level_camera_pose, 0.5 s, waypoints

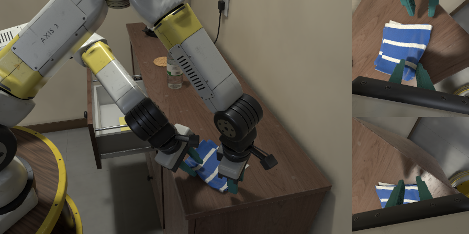R 156 620 546, 13 97 20, -48 24 -84, 30. L 53 633 618, 45 85 28, -50 50 -71, 29. Camera 884, 0 60 80, 100 0 0
R539655386513597520452524416030 L513658405545585528450550429029

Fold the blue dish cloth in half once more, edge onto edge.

R539646391507598518485519403030 L507649403543587526445548431029
